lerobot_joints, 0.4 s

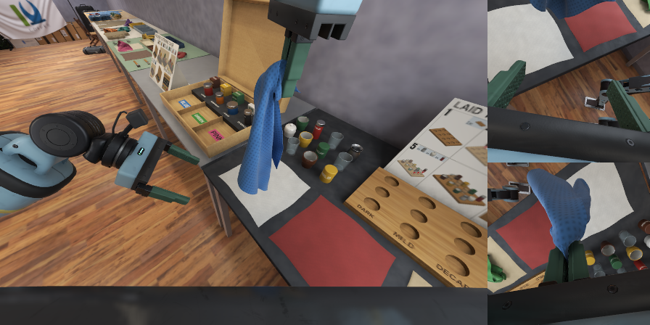R joints 143 22 -80 89 118 -105 -32, 445 -66 1207, 0 6 -100, 96 29 2, 3. L joints 77 57 -44 126 107 -66 -33, 404 126 1019, -1 -79 -62, -100 1 0, 99. Torso joints 417. Base. Head 0 49. Camera 187 0 1321, 66 0 -75, 0 -100 0
{"right_j1.pos": 143.1, "right_j2.pos": 21.7, "right_j3.pos": -80.2, "right_j4.pos": 89.5, "right_j5.pos": 117.5, "right_j6.pos": -105.3, "right_j7.pos": -32.0, "right_grip.pos": 2, "left_j1.pos": 77.3, "left_j2.pos": 57.3, "left_j3.pos": -44.5, "left_j4.pos": 125.6, "left_j5.pos": 107.3, "left_j6.pos": -66.1, "left_j7.pos": -32.6, "left_grip.pos": 90, "t1.pos": 417.0, "forward.pos": 0.0, "left.pos": 0.0, "turn_left.pos": 0.0, "pan.pos": 0.1, "tilt.pos": 48.8}

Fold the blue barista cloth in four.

{"right_j1.pos": 144.7, "right_j2.pos": 20.4, "right_j3.pos": -82.4, "right_j4.pos": 87.4, "right_j5.pos": 117.2, "right_j6.pos": -105.2, "right_j7.pos": -46.4, "right_grip.pos": 0, "left_j1.pos": 77.8, "left_j2.pos": 57.3, "left_j3.pos": -44.2, "left_j4.pos": 125.8, "left_j5.pos": 107.4, "left_j6.pos": -66.3, "left_j7.pos": -32.3, "left_grip.pos": 90, "t1.pos": 414.3, "forward.pos": 0.0, "left.pos": 0.1, "turn_left.pos": 0.0, "pan.pos": 0.1, "tilt.pos": 48.7}
